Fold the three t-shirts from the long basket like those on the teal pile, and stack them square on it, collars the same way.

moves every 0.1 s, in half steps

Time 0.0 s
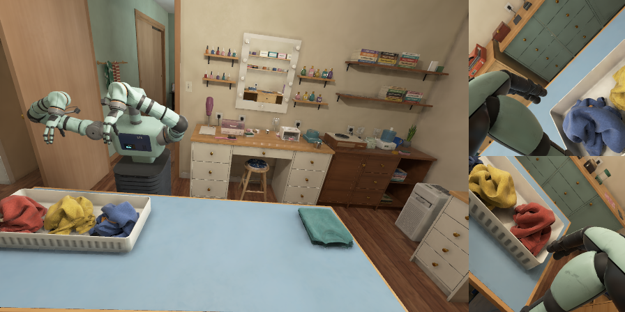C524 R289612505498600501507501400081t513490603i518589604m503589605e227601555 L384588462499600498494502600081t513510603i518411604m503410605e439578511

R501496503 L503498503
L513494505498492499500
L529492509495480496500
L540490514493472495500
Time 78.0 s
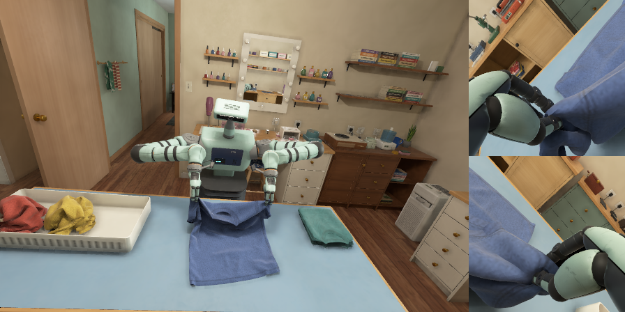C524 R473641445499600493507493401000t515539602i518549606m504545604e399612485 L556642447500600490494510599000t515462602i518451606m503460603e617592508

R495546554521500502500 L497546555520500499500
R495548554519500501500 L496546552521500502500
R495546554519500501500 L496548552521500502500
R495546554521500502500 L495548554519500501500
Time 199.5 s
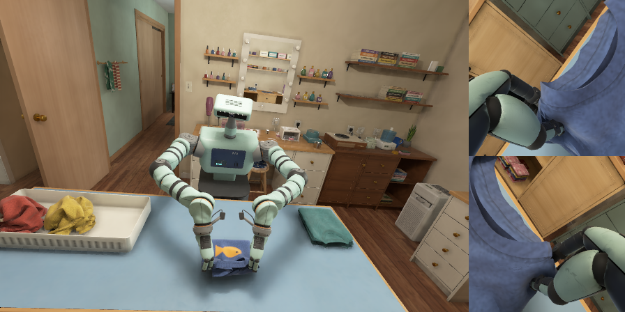C524 R493659380496600508528509404000t514534603i518549606m501544604e434610448 L537659379500600507514493599003t514467603i518452606m506452605e583609457

hold
R499498502m503489494
Rt505537476
hold
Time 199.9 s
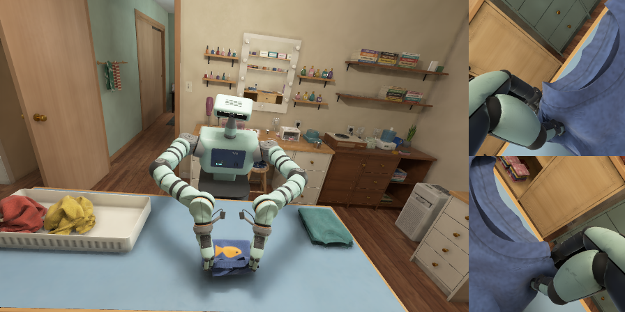C524 R494658380496600509528510404000t514534603i518549606m505544604e434610448 L537659379500600508514492599003t515468604i518452606m507452605e583609457

Lt504463476
hold
hold
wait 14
R500492506 L500492504
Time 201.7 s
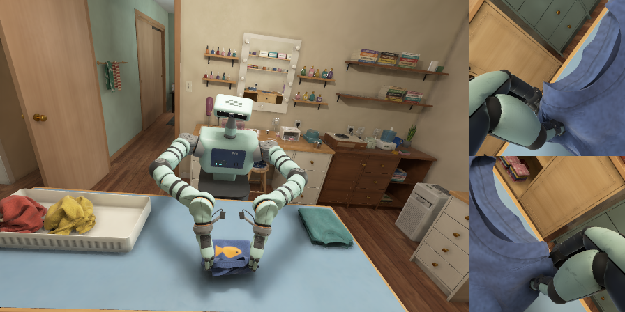C524 R493658380496600509528510404000t514534604i518548606m506544604e434610448 L537659379500600508514492599003t515468604i518452606m507452605e583609457

R498476516 L500476517
R497458529 L496456531
R498450538 L498448538
R495450539 L498448538
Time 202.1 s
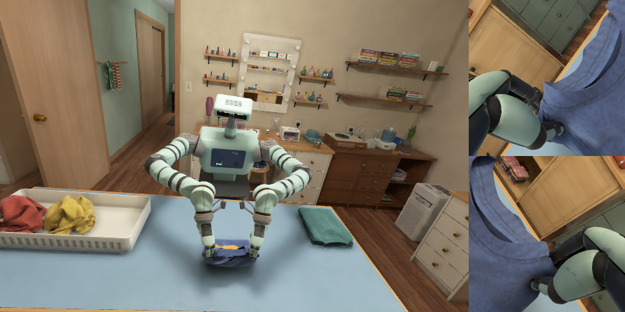C524 R493650386496600508528509404000t514534604i518548606m506544604e430606448 L536650385500600507514493599003t515468604i518452606m507452605e588605458

R496450537 L498450536
R497450535 L499450534
R497448535 L499450534
R498448538 L498448536
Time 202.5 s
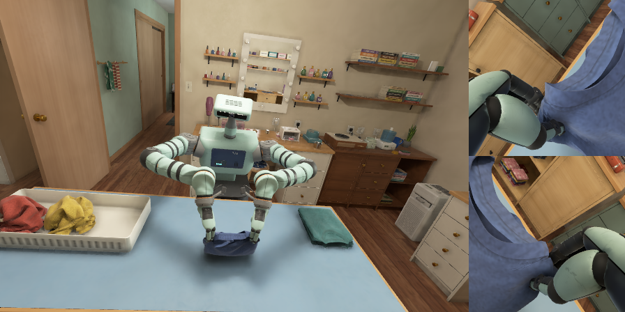C524 R492639393496600508528509404000t514534604i518548606m506544604e425599450 L536640392500600507514493599003t515468604i518452606m507452605e592598460

R497448540502500501500 L499450540502500501500
R497450544504500501500 L497450544504500501500
R498450547504500501500 L497452546504500500500
R498452547504500501500 L497452546504500500500
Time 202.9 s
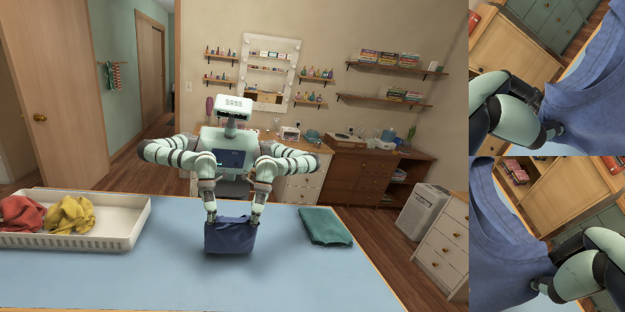C524 R492629403495599510527511404000t514534604i518548606m506544604e421592453 L535630402500600509514491599003t515468604i518452606m507452605e596591463

R497452546506500500500 L497450546504500500500
R497452544 L495450545505500498500
R499452545504500501500 L497452546
R497452544504500501500 L497452544504500500500
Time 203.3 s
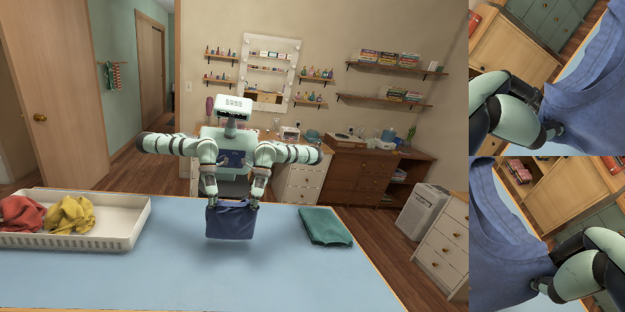C524 R491619413494599512527514405000t514534604i518548606m506544604e419585456 L535619412501599511514489598003t515468604i518452606m507452605e598584467

R499450540506500502500 L497450540506502500500
R498450536506500502500 L497450535506502500500
R498450536506500500500 L497450533504500500500
R497450535 L499450534505500498500
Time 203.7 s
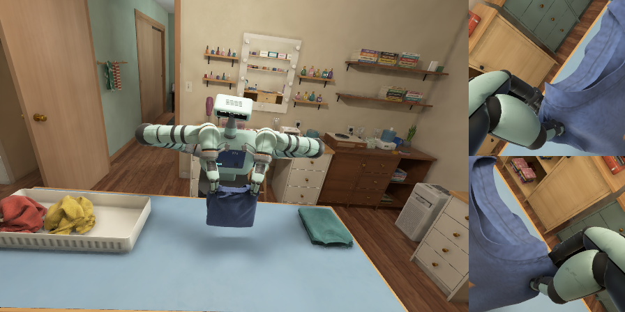C524 R491608421494598516527517405000t514534604i518548606m506544604e418577459 L534609419501599515514485598003t515468604i518453606m507452605e598577470

R497450533504500501500 L498450536507500499500
R499450534506500502500 L497450535
R499450534506500502500 L497450535504500500500
R498454532504500501500 L500452532504500500500
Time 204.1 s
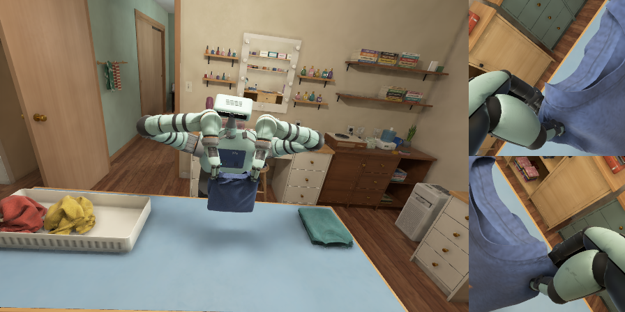C524 R490598428493598519527521406000t514533604i518548606m506544604e418570463 L534598427501598518514482597003t515468604i518453606m507452605e597569474

R498470521 L500470522
L499490508
R500498500502500501500
hold
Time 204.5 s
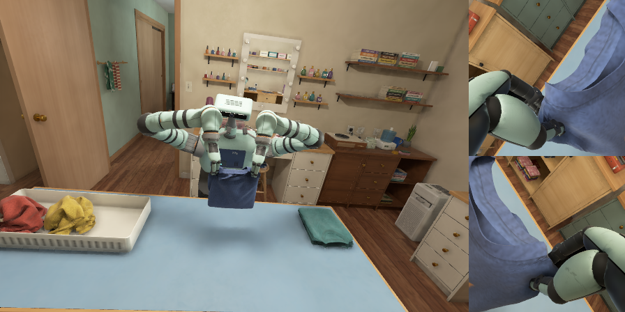C524 R490596429492598520527522406000t514533604i518548606m506544604e419568464 L534596428501598519514481597003t515468604i518453606m507452605e597567475

hold
hold
hold
hold
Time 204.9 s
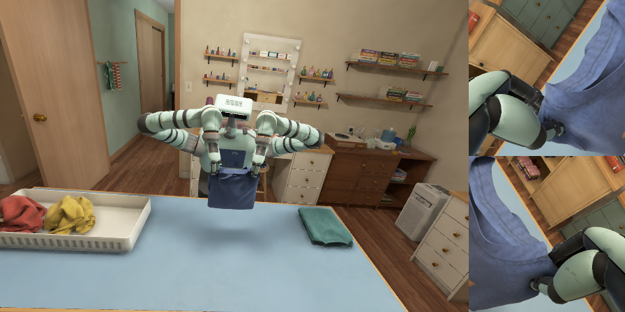C524 R490596430492598520527522406000t514533604i518548606m506544604e419568464 L534596429501598519514481597003t515468604i518453606m507452605e597567475

hold
hold
hold
hold
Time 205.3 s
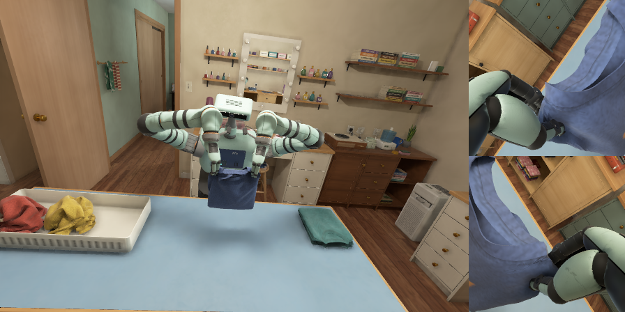C524 R490596429492598520527522406000t514533604i518548606m506544604e419568464 L534596428501598519514481597003t515468604i518453606m507452605e597567475

R500496504
hold
B500501500
B499505500
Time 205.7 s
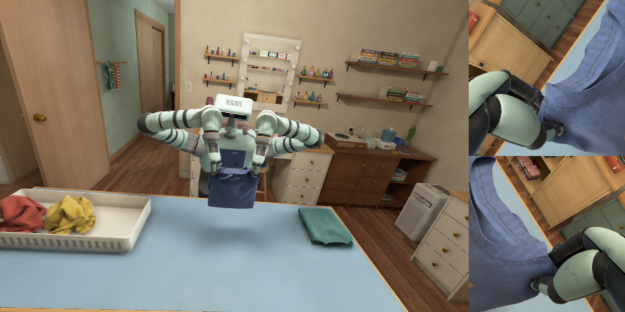C524 R490596430492598520527522406000t514533604i518548606m506544604e419568464 L534596428502598519514481597003t515468604i518453606m507452605e597567475

B498513500
B496522500
B494530500
B492537500
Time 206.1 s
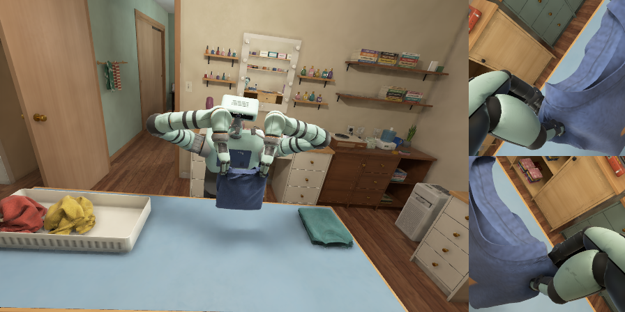C524 R501596432492598520527522406000t514533604i518548606m506544604e428567466 L545596431502598519514481597003t515468604i518453606m507452605e606567478

B491543500
B490550500
B489555500
B488559500
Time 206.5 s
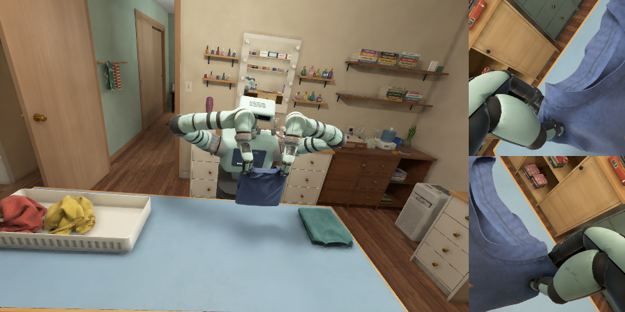C524 R523596438492598520527522406000t514533604i518548606m506544604e449567472 L567596437502598519514481597003t515468604i518453605m507452605e627567483

B488562500
B487565500
B486567500
B486567500
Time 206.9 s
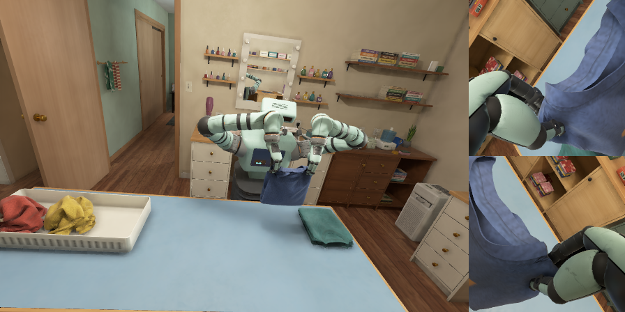C524 R553596446492598520527522406000t514533604i518548606m506544604e478568480 L596596445501598519514481597003t515468604i518453606m507452605e656567491

B487566500
B488565500
B488562500
B488558500
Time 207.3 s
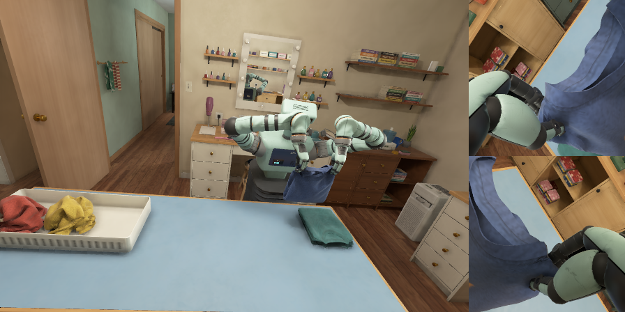C524 R582596454492598520526522406000t514533604i518548606m506544604e506568487 L625596452501598519514481597003t515468604i518453606m507452605e684567498

B489553500
B490548500
B492541500
B493534500
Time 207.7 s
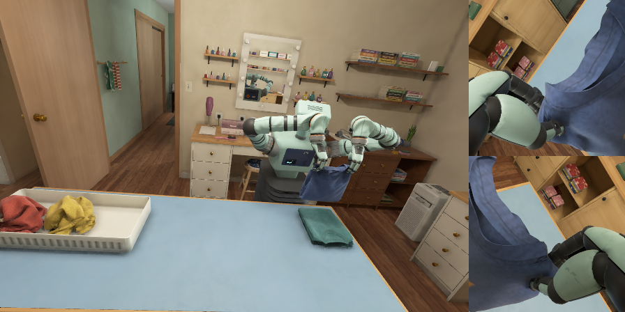C524 R602595459492598520526522406000t514533604i518548606m506544604e528568493 L645596458501598519514481597003t515468604i518453606m507452605e706567504

B495527500
B496519500
B498511500
L494496504501500498500
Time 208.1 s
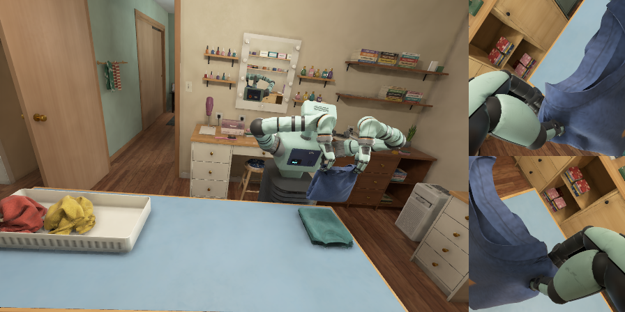C524 R609595461492598520526522406000t514533604i518548606m506544604e536568495 L652596460501598519514481597003t515468604i518453606m507452605e714567506

L493496501
hold
hold
hold
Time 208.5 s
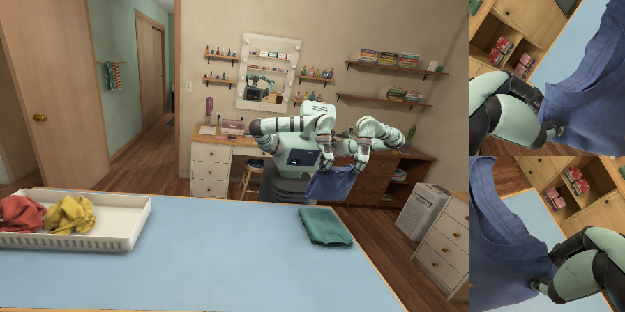C524 R608596461492598520527522406000t514533604i518548606m506544604e537568495 L651596459502598519514481597003t515468604i518453605m507452605e714567506

hold
hold
hold
hold
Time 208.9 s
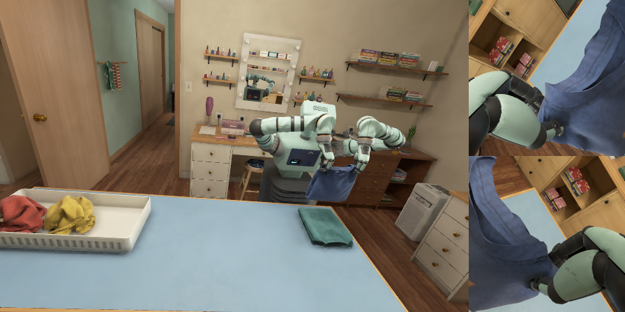C524 R608596461492598520527522406000t514533604i518548606m506544604e537568495 L651596460502598519514481597003t515468604i518453605m507452605e714567506

hold
hold
hold
hold
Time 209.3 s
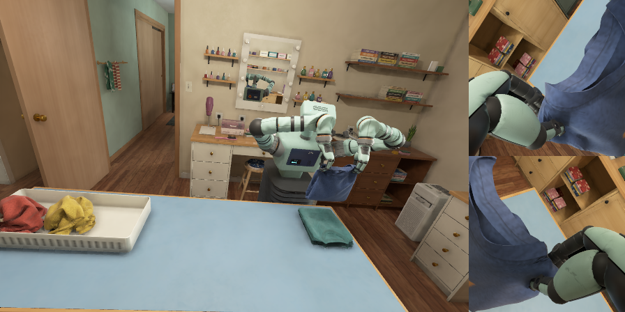C524 R608596461492598520527522406000t514533604i518548606m506544604e537568495 L651596460502598519514481597003t515468604i518453605m507452605e714567506

hold
R500510522 L500510522
R501522541 L502524542
R500524548 L502528548
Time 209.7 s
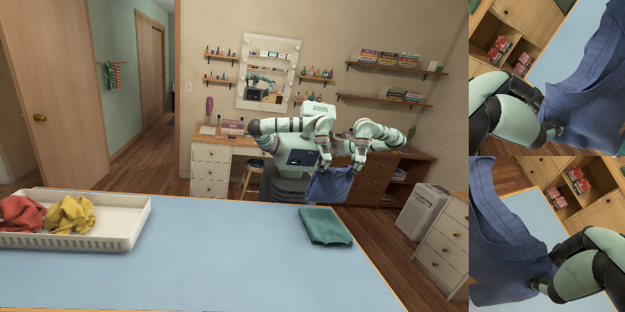C524 R608599466492598520527522406000t514533604i518548606m506544604e535568496 L652600465502598519514481597003t515468604i518453606m507452605e717567507

R502524548 L503526546
R503524546 L501528546
R502524544500498500500 L501528546
R502526544 L503528546
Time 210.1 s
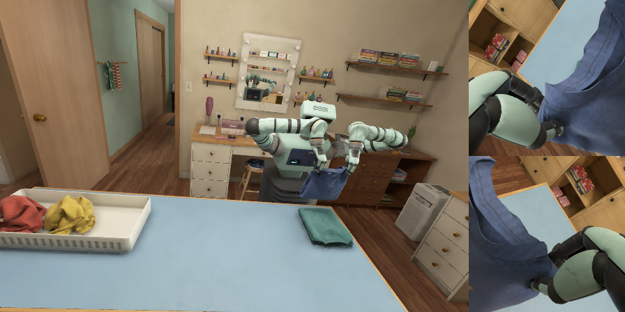C524 R609606476492598519527521406000t514533604i518548606m506544604e532568498 L652607475502598519514481597003t515468604i518453606m507452605e721568510

R502524542 L502524542
R502512527 L502512527
L501502509
hold
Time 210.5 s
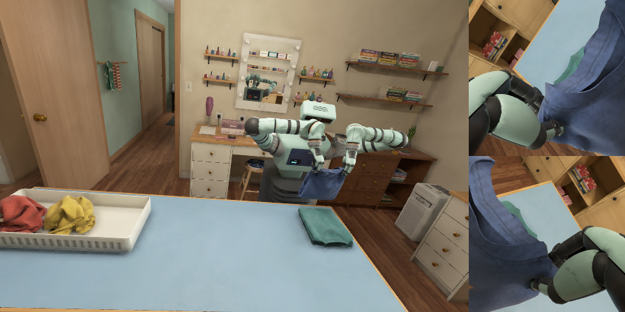C524 R609608481492598520527521406000t514533604i518548606m506544604e531567498 L653610479502598519514481597003t515468604i518453606m507452605e723568512

R499498502
hold
hold
L500496504
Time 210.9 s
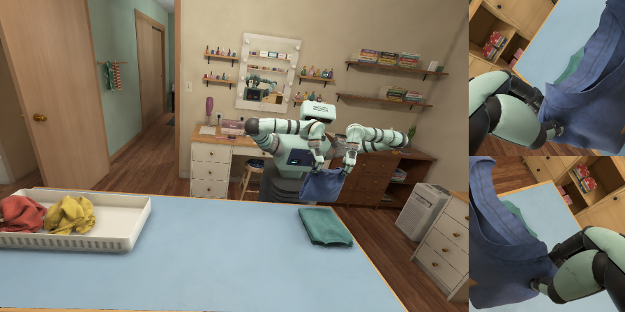C524 R609609481492598520527521406000t514533604i518548606m506544604e531567498 L653610479502598519514481597003t515468604i518453606m507452605e723568512

R499504502 L500504504
R499520502 L499520502
R501532503 L500534500
R499536502 L499536502
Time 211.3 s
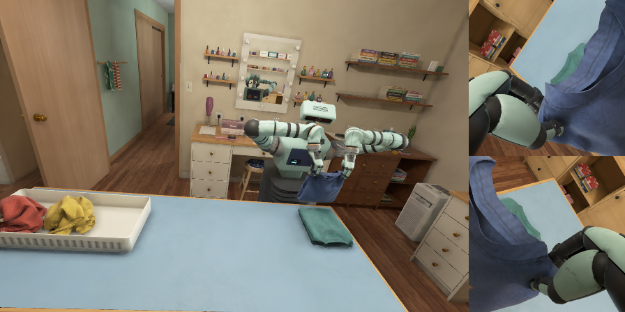C524 R609614481492598520527521406000t514533604i518548606m506544604e531569497 L653616479502598519514481597003t515468604i518453605m507452605e724570511

R500534496 L501532496
R502528486501500498500 L502528486
R501524477 L501526477
R500522474 L502524473
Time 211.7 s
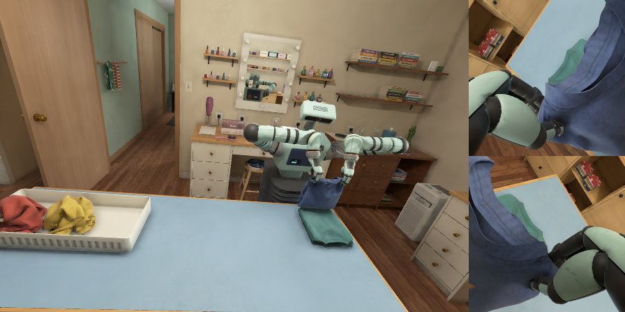C524 R609621476492598520527522406000t514533604i518548606m506544604e531574495 L653623475502598519514481597003t515468604i518453605m507452605e724575508

R502524475 L502522473
R502524473 L502522475
R502522473 L502522475
R502524475 L502522475
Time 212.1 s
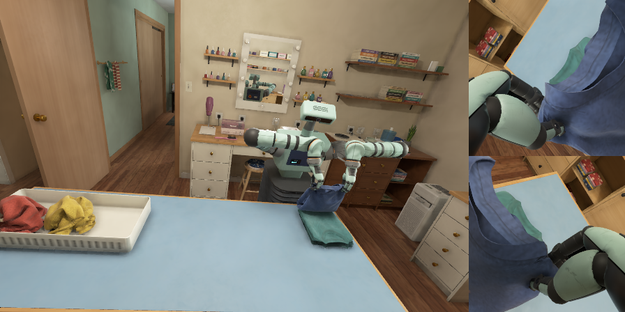C524 R610627470493598521527522406000t514533604i518548606m506544604e532579492 L653629469502598520514480597003t515468604i518453605m507452605e723579505

R501518481 L502520479
R501508492
hold
L500496504497500501500
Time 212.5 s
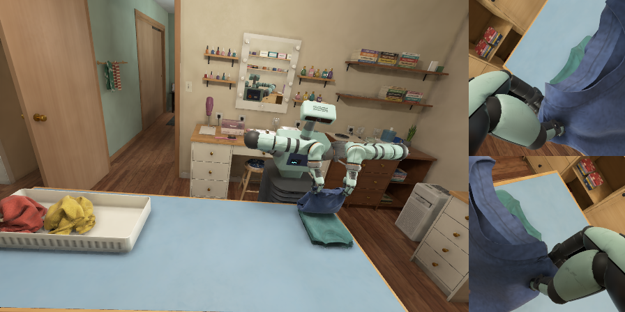C524 R610629468493598520527522406000t514533604i518548606m506544604e532581491 L654631466502598519514481597003t515468604i518453605m507452605e723581504

hold
hold
hold
hold
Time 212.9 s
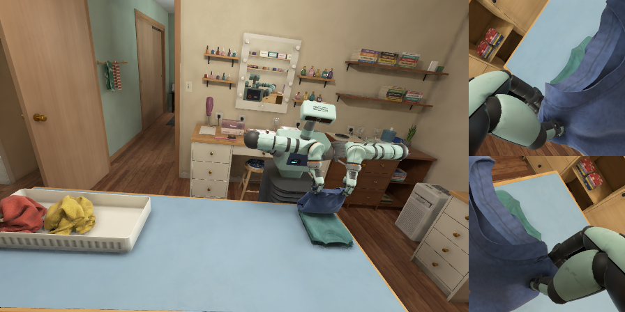C524 R610629468493598520527522406000t514533604i518548606m506544604e532581491 L654631466501598519514481597003t515468604i518453605m507452605e724582504

L499496502
R501502498 L499500497
R501512487 L501512487
R503520477 L502522479
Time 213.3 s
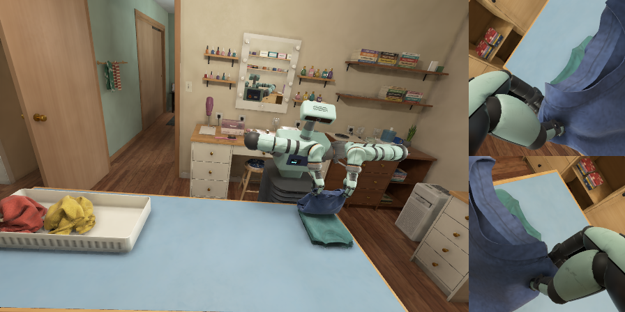C524 R610631465492598520527522406000t514533604i518548606m506544604e532582490 L654633464502598519514481597003t515468604i518453605m507452605e723583503

R503524475 L503526475
R502524475 L503524475
R501522477 L503522477
R503524477 L502522479
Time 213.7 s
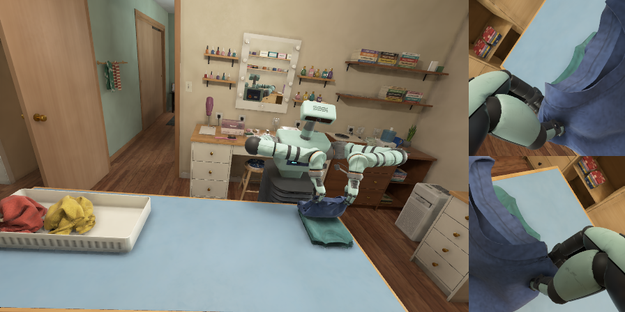C524 R611637459492598521527522406000t514533604i518548606m506544604e534587488 L654639458501598519514481597003t515468604i518453605m507452605e723587501

R503524477 L502522479
R503524477 L503524477
R501524477e506532490 L503524475
R501524477 L503522475
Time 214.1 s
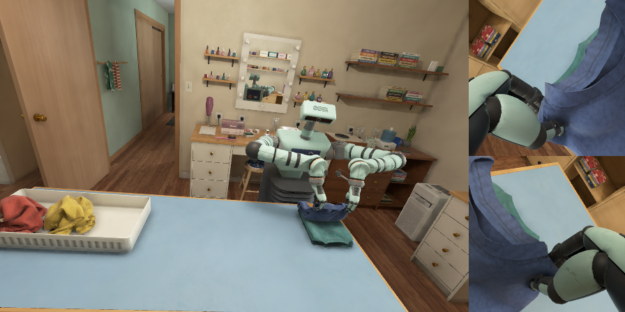C524 R611644453492598521527522406000t514533604i518548606m506544604e535593485 L655645452501598519514481597003t515468604i518453605m507452605e722592499

R503524477 L503522475
R503524477 L502524479
R501522481 L502524479
R503520482 L501522481
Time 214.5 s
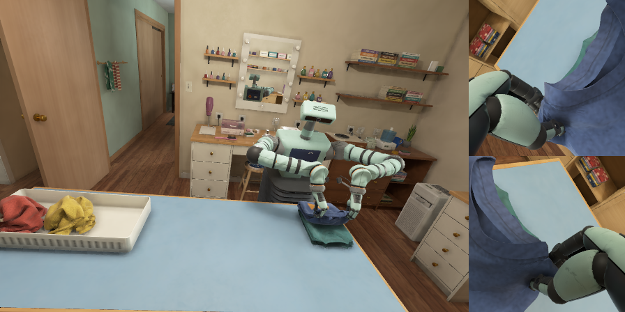C524 R612649448493598521527522406000t514533604i518548606m506544604e537597484 L655651447501598519514481597003t515468604i518453605m507452605e720597497

R501522481 L500522483
R500522483 L501522481
R502522484 L503522482
R503520482 L503520482
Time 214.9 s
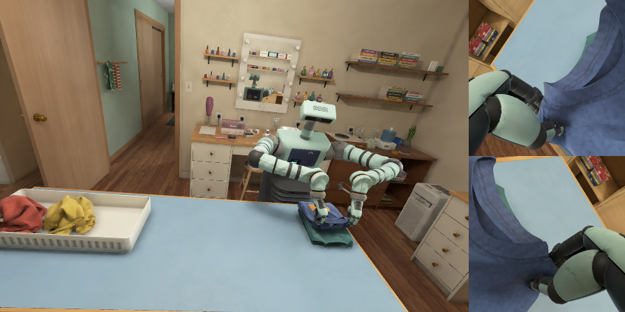C524 R612655444492598521527522406000t515533604i518548606m506544604e539602483 L656657442501598519514481597003t515468604i518453605m507452605e719601496

R503520482 L503520482
R502520484 L502520484
R501518487 L500516489
R500514494 L500514494
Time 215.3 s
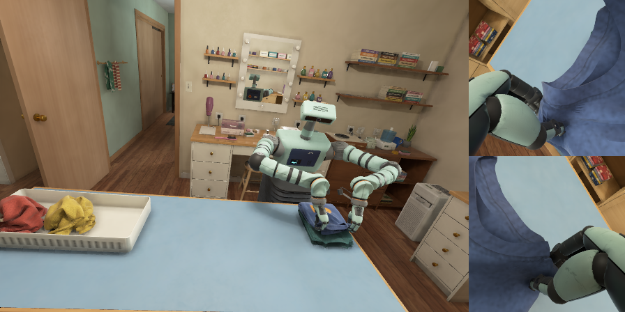C524 R613660440492598521527522406000t515533604i518548606m506544604e541605482 L656661439501598519514481597003t515468604i518453605m507452605e717604494

R500512496 L502514494
R500512494 L500512494
R501512492 L499512493
R500510494 L500512494
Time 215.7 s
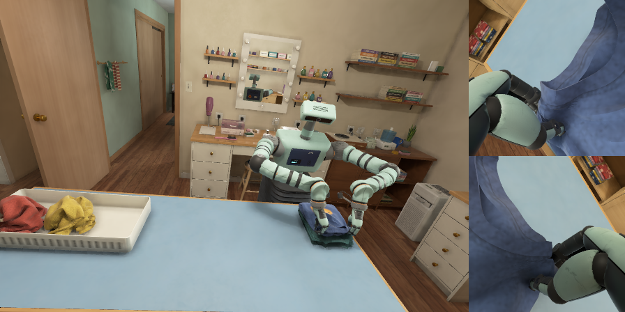C524 R613663438493598520527522406000t515533604i518548606m506544604e542608481 L656665437501598519514481597003t515468604i518453605m508452605e716607494

hold
hold
hold
Rt504537476
Rt503530483i498478489m498491495 Lt503470484i498521489m497511495
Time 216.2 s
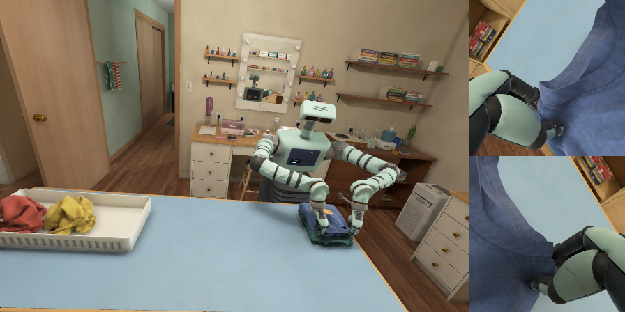C524 R613664438493598520527522406000t514533604i518548606m506544604e542608481 L656665437501598519514481597003t514468604i518453606m508452605e716607494

Rt500513495i499490496m498498498 Lt500487495i499509496m497505497
Rt498497500i500501499m498505500 Lt498502500i500499499m496498500
Rt498495500i500502499m499507501 Lt498504501i500497500m497498500
Rt499495501i500502500m498507502 Lt499504501
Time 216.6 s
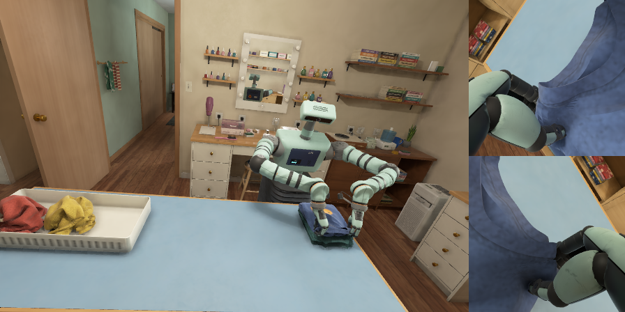C524 R613664438493598520527522406008t513529604i518550605m504549605e542608481 L656665436501598519514481597010t513471604i518449606m503449606e716607494

Rt499495500i500502500 Lt499504501i499497500m499498500
Rt499492500i499506500m499506500 Lt499508500i499494499m499494499
Rt500492500i500505500m500504500 Lt499508500i499494499
Rt500497500i500503500 Lt499508500i500497500m500496500
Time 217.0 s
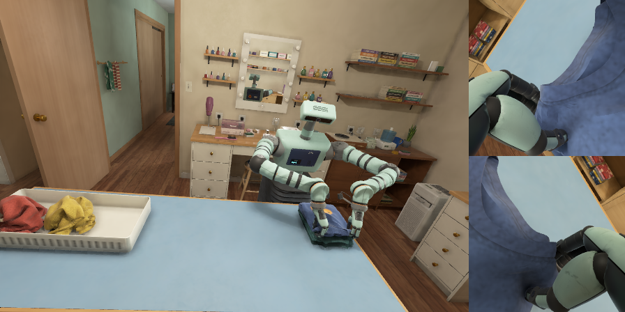C524 R613664438493598520527522406021t512521604i518555605m503555605e542608481 L656665436501598519514481597020t513476604i517444605m502444605e716607494

Rt501499500i500502500m500502500 Lt499508500i501498500m501498500
Rt501497500i500505500m500505500 Lt499510500i501495501m501496501
Lt500509500m501497500
Rt500497500 Lt500507500i500495501m500497500
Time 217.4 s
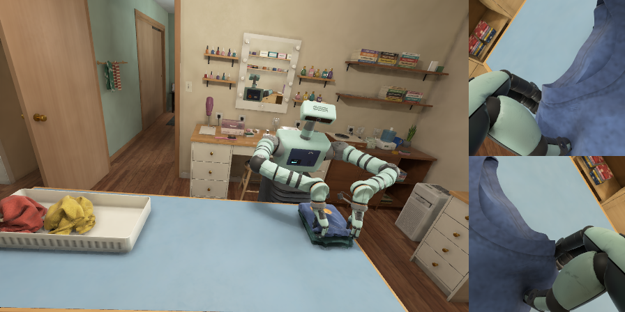C524 R613664438493598520527521406028t513519604i518560605m503560605e542608481 L656665436501598519514481597032t512486604i518441605m504440605e716607494

Lt501506500i500494500m500497500
Rt500494500i500505500m500506500 Lt501507500i500491500m500495500
R501498503i500505500m500505500 Li500490500
Li500491500m500497500
